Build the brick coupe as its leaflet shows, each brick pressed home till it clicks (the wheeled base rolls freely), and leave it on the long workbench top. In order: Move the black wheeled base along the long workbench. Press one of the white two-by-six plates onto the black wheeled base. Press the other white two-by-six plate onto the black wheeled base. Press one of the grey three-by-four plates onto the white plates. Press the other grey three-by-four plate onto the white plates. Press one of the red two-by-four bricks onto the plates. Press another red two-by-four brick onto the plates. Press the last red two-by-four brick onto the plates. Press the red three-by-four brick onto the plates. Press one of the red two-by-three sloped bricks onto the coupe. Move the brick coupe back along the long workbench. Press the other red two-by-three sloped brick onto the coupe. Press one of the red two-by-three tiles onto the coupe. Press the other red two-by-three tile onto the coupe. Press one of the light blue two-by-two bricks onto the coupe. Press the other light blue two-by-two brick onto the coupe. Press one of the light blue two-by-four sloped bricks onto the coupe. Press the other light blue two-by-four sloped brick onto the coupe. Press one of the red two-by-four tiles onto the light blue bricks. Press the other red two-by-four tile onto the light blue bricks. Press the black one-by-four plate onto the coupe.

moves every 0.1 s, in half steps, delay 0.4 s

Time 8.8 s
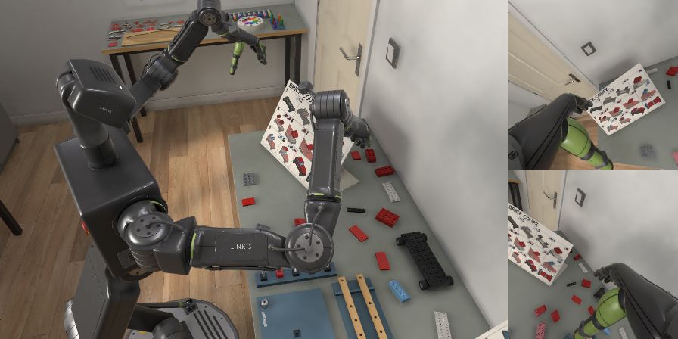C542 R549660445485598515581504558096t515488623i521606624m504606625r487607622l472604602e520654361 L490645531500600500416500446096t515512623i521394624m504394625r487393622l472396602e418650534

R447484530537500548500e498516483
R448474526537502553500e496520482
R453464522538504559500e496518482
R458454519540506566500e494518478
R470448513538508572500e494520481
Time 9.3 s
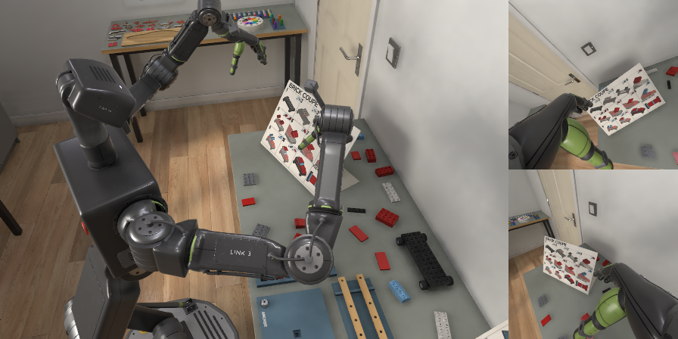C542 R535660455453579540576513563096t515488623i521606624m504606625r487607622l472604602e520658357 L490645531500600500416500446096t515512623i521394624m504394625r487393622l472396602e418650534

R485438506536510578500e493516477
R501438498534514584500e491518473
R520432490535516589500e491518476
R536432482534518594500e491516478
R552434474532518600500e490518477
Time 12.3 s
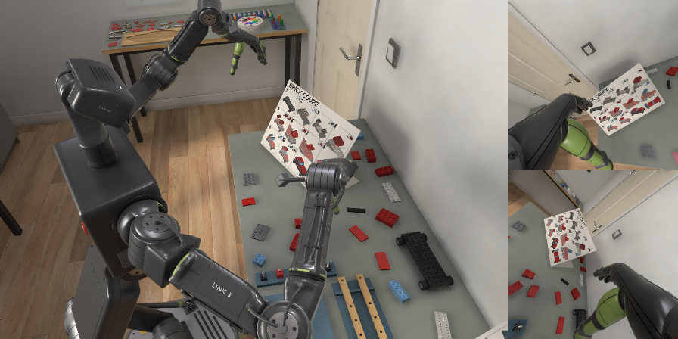C542 R546678421525596512524482595096t515488623i521606624m504606625r487607622l472604602e507665326 L490645531500600500416500446096t515512623i521394624m504394625r487393622l472396602e418650534

R478504489492502514500e504508505
R485502494496502509500
R492500497
hold
hold
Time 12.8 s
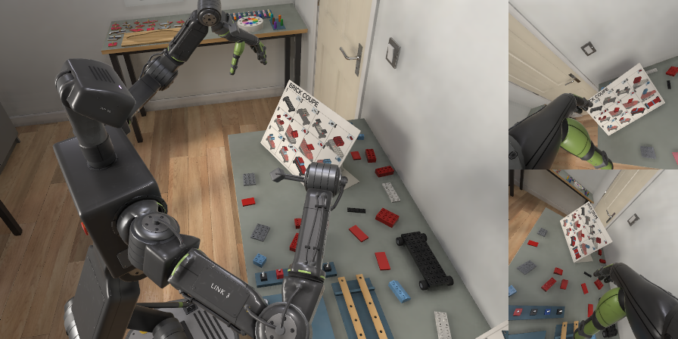C542 R535683415503600501530498595096t515488623i521606624m504606625r487607622l472604602e506665325 L490645531500600500416500446096t515512623i521394624m504394625r487393622l472396602e418650534

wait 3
R496496499
hold
hold
R497496500
hold
Ri501500500r500489501l500498501
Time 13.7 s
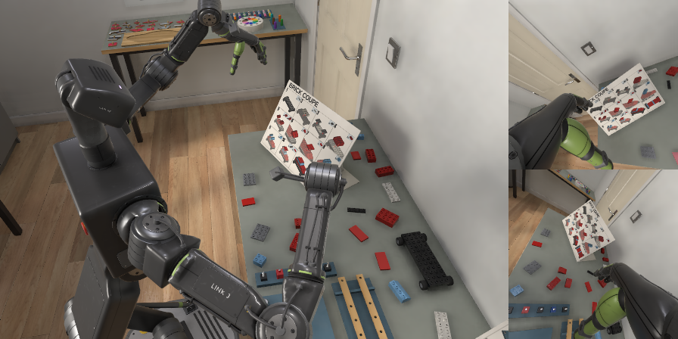C542 R534683414500600500531500595096t515488623i521606624m504606625r487607622l472604602e507665326 L490645531500600500416500446096t515512623i521394624m504394625r487393622l472396602e418650534

Ri502500500m501500500r500458494l502476507
Ri502500500m502500500r502437467l506446496
Rr503451448l507440468
Rl505464455
Rl501490466
Rl500501485
Rt500501500i500499500m500499500r500501495
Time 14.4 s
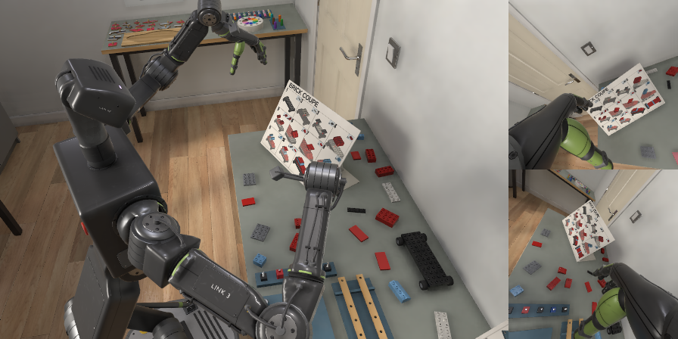C542 R534683414500600500531500595096t515488623i523605624m505606625r488560612l474574609e507665326 L490645531500600500416500446096t515512623i521394624m504394625r487393622l472396602e418650534

R497490500t500511501i500492501m500489500l500501497 L491490498500502500500
R496474499500504500500 L481478496500506500500e484480505
R496464499500514500500i501493501m500495500 L455480493500514500500e451476518
R497464500500522500500t500504501m500498500 L424492490501524498500e417486530
R496464502500528500500t500500501i500498500 L409514491498530499500e393496532
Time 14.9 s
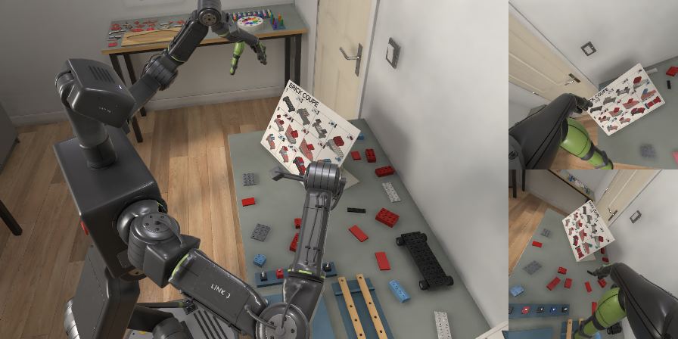C542 R534683414500600500531500595096t515488623i523605624m506606625r490539569l479539561e507665326 L490645531500600500416500446096t515512623i521394624m504394625r487393622l472396602e418650534

R495462504500532500500t500499500 L409538491498532499500e389514527
R498472503498532499500 L423558492497532500500
R502486501498532499500 L444574495497534500500
R500504500500530500500 L464586498499534502500
R498516499500528500500 L478594499500534500500
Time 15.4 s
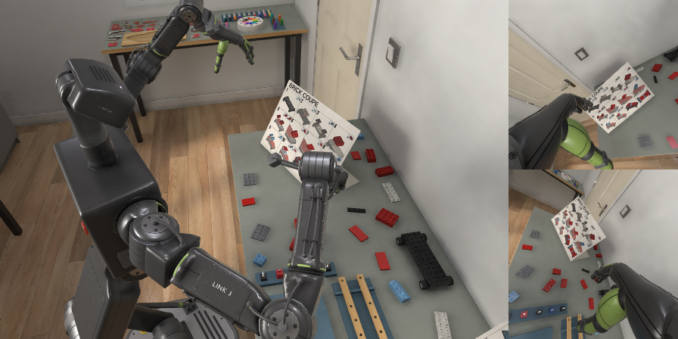C542 R534675414500600500545500589081t515499625i524595626m506596625r490540566l478539559e508663328 L476644529500600501408500461096t515512623i521394624m504394625r487393622l472396602e401646540

R497520498500524500500 L488592499500532500500
R497516498500518500500 L496588499500530500500
R497508498500510500500 L498574499498524499500
R498502499500504500500 L497554498498518499500
L497532498500512500500
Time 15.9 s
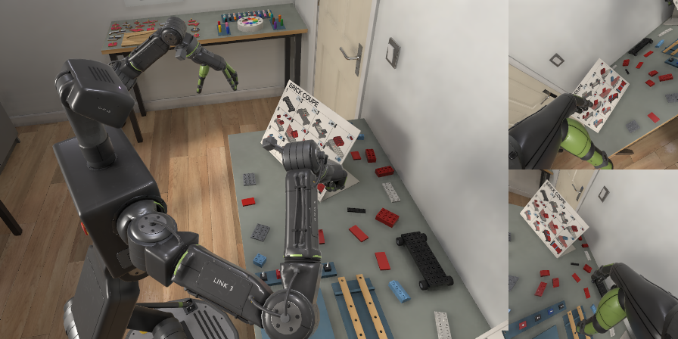C542 R534673415500600500569500572082t515498624i523595625m506595625r490540566l478539559e510662331 L463665528500600500400500492096t515512623i521394624m504394625r487393622l472396602e378658543

hold
L498500499
hold
hold
hold
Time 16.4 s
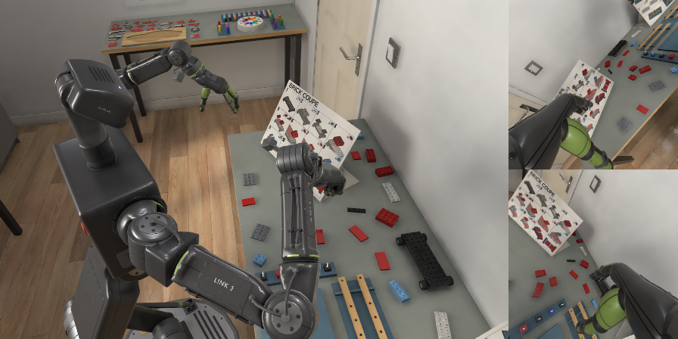C542 R534676415500600500575500566082t515498624i523595625m506595625r490540566l478539559e510662331 L462683528500600500401500513096t515512623i521394624m504394625r487393622l472396602e370665541

hold
R500500497 L497496498
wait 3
B503501500
B511504500
B522509499
B532513499
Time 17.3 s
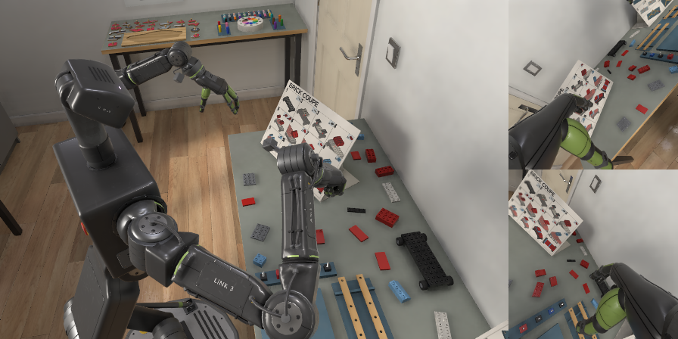C542 R534676415500600500575500566082t515498624i523595625m506595625r490540566l478539559e510662331 L462683528500600500401500513096t515512623i521394624m504394625r487393622l472396602e370665541

B540516499
B547519499
B550521499
B551521499
B550520499
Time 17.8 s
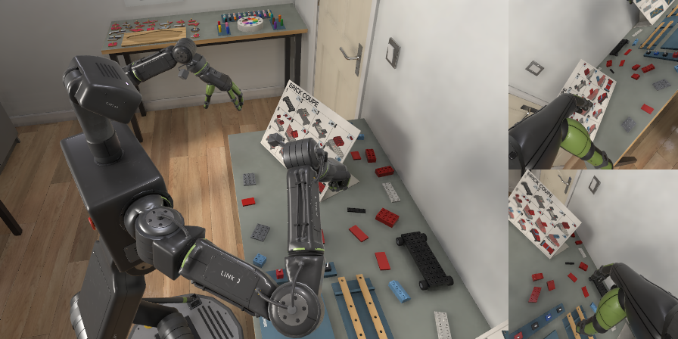C542 R539676421500600500575500566082t515498624i523595625m506595625r490540566l478539559e515662338 L467682534500600500401500513096t515512623i521394624m504394625r487393622l472396602e376665549

B547519499
B541516499
R495496494 B533513499
B524510500
B513506500
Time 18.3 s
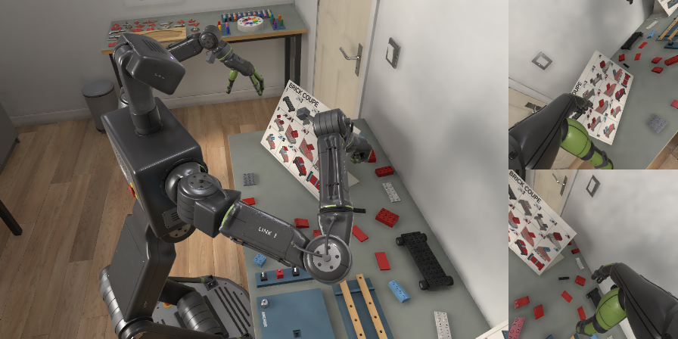C542 R557676446500600500576500566082t515498624i523595625m506595625r490540566l478539559e532662361 L485683559500600500401500514096t515512623i521394624m504394625r487393622l472396602e393665573

hold
hold
hold
hold
hold
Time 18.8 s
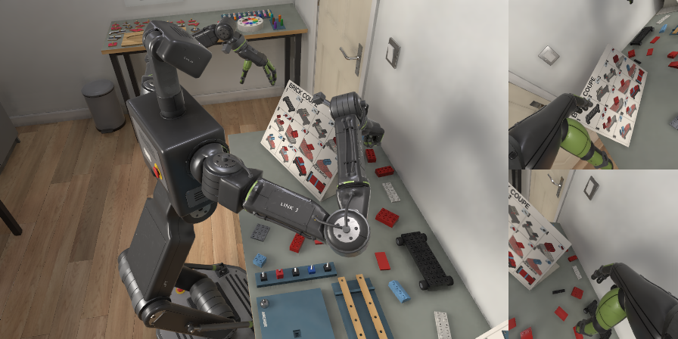C542 R567676460500600500576501565082t515498624i523595625m506595625r490540566l478539559e542662375 L496683574500600499401500514096t515512623i521394624m504394625r487393622l472396602e403664587

hold
hold
hold
hold
hold
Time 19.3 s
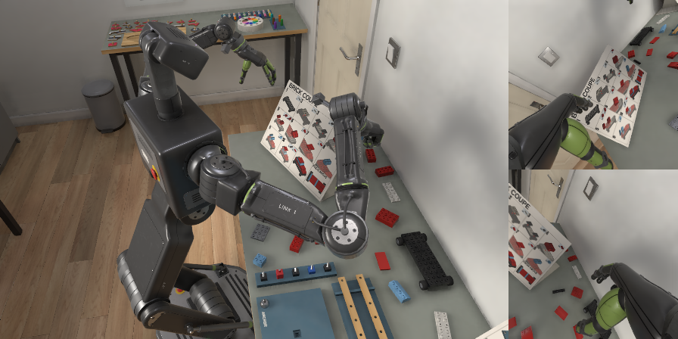C542 R567676459500600500576500565082t515498624i523595625m506595625r490540566l478539559e542662375 L496683573500600500401500514096t515512623i521394624m504394625r487393622l472396602e404665587

R513496490500504500500
R527498481500508500500
R540522467500512500500
R549550459500514500500
R553566457500516500500
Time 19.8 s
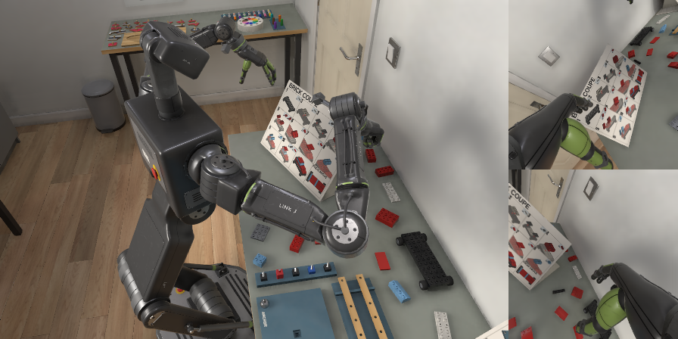C542 R566676459500600500576500565082t515498624i523595625m506595625r490540566l478539559e542662375 L495683573500600500401500514096t515512623i521394624m504394625r487393622l472396602e403665587

R554572458501518498500
R556574459501518498500
R555574461500516500500
R555574461498516499500
R555574461500518497500
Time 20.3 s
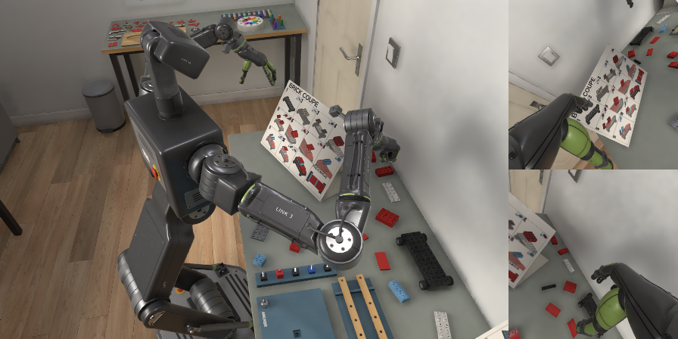C542 R578685451499600500583501556082t515498624i523595625m506595625r490540566l478539559e537664368 L496683573500600500401500514096t515512623i521394624m504394625r487393622l472396602e404665587

R555574461501518498500
R555572461501518498500
R552572461500518497500
R551572463500516497500
R551572463500516500500
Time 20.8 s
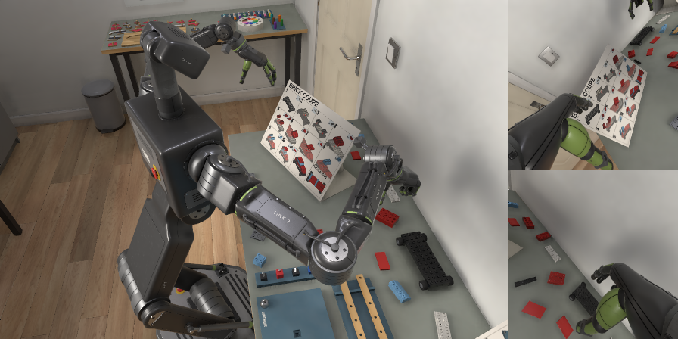C542 R594707440499600500591501542082t515498624i523595625m506595625r490540566l478539559e533668364 L496683573500600500401500514096t515512623i521394624m504394625r487393622l472396602e404665587

R551572463500518500500e513522522
R548570466501518498500e513520522
R545562471500514497500e512528527
R528552483500510497500e510524523
R514540495e507518518
